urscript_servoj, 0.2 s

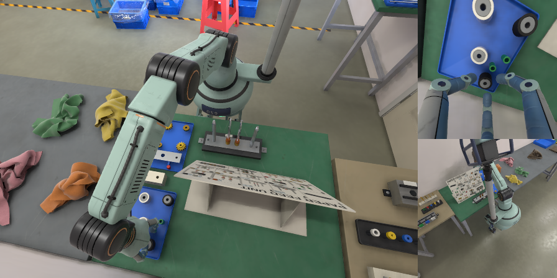R joints 10 48 49 2 72 -94, 632 -117 837, -1 0 -100, 12 99 -1, 40, tips 0 -30 146, 23 13 146, -24 14 146. Torso joints 155. Base. Camera 611 96 1484, -47 -11 -88, -19 98 -3
servoj([0.1793, 0.8402, 0.8521, 0.0306, 1.2622, -1.6397])
rq_move(183)
set_thumb([0.000, -0.030, 0.146])
set_index([0.023, 0.013, 0.146])
set_middle([-0.024, 0.014, 0.146])
set_torso([0.155])
set_base([0.000, 0.000, 0.0000])

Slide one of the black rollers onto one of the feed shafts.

servoj([0.1656, 0.9289, 0.6980, 0.0294, 1.3211, -1.6310])
rq_move(176)
set_thumb([0.000, -0.031, 0.146])
set_index([0.026, 0.015, 0.147])
set_middle([-0.026, 0.015, 0.146])
set_base([0.000, 0.000, -0.0001])
